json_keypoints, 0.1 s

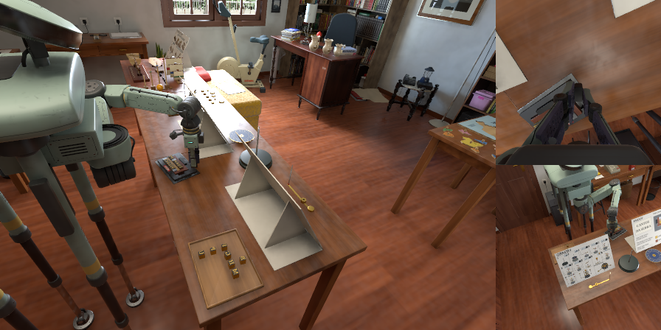R 511 161 83, 0 0 -100, -36 -93 0, 13. Base. Camera 307 -720 746, 37 71 -60, 90 -42 6
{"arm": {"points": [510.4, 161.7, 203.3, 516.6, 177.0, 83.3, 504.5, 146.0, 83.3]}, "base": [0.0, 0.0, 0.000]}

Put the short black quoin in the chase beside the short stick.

{"arm": {"points": [495.4, 166.4, 203.2, 497.9, 180.7, 83.2, 492.0, 152.3, 83.2]}, "base": [0.1, 0.0, 0.000]}
